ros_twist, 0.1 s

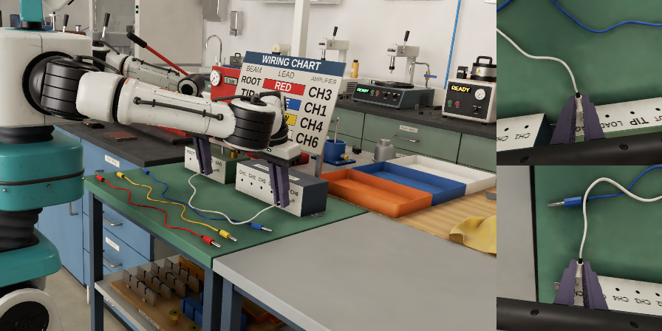R 592 -244 46, 25 0 -97, 2 100 0, 12. L 595 81 47, 24 0 -97, 1 100 0, 12. Base. Camera -318 -1102 471, 65 71 -26, 75 -66 6

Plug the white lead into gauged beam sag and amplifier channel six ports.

right_twist: {linear: {x: 0.028, y: -0.002, z: -0.002}, angular: {x: 0.00, y: 0.00, z: 0.00}}
right_gripper: {position: 0.000}
left_twist: {linear: {x: 0.025, y: 0.001, z: -0.001}, angular: {x: 0.00, y: 0.00, z: 0.00}}
left_gripper: {position: 0.000}
cmd_vel: {linear: {x: 0.000, y: 0.000}, angular: {z: 0.00}}
